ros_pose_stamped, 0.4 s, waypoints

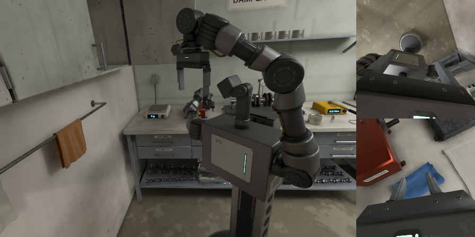R -538 -697 1025, -56 -32 -77, -51 86 1, 50. L 314 -40 1469, 0 0 -100, 0 -100 0, 110. Camera 764 424 1611, -59 -73 -36, -76 64 -6
right_pose: {position: {x: -0.5383, y: -0.6967, z: 1.0247}, orientation: {x: 0.250, y: -0.906, z: 0.087, w: 0.331}}
right_gripper: {position: 0.0503}
left_pose: {position: {x: 0.3137, y: -0.0403, z: 1.4692}, orientation: {x: 1.000, y: 0.000, z: 0.000, w: 0.001}}
left_gripper: {position: 0.1100}

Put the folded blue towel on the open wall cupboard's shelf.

right_pose: {position: {x: -0.5322, y: -0.6932, z: 1.0070}, orientation: {x: 0.471, y: -0.829, z: 0.057, w: 0.297}}
right_gripper: {position: 0.0533}
left_pose: {position: {x: 0.3140, y: -0.0403, z: 1.4692}, orientation: {x: 1.000, y: 0.000, z: 0.000, w: 0.001}}
